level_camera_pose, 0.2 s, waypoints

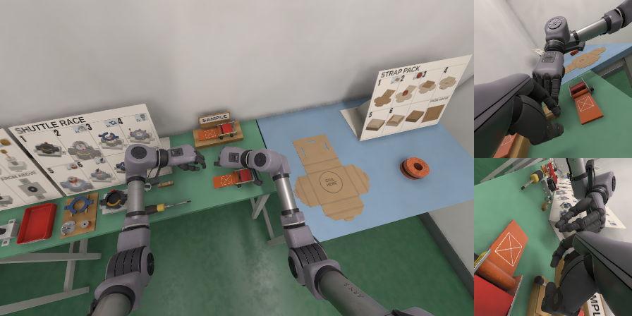R -40 693 342, -15 85 50, -99 -15 -5, 14, tips 15 26 108, 23 66 109, 5 43 74, -11 40 66, -27 38 59. L -145 666 301, 40 92 5, -86 39 -34, 3, tips 15 -33 125, 22 -60 125, 5 -43 74, -11 -40 66, -27 -38 59. Base. Head -11 63. Camera 742, 0 89 45, 100 0 0
R490673336485585550401485495014t500500500i500500500m500500500r500500500l500500500 L464667325540592505414539466003t500500500i500500500m500500500r500500500l500500500 B500500500 E500500

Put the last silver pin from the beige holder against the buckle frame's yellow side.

R489674337485585550401485495014i500500501l500500499 L462667325540592504414539466004t500500499i500501500
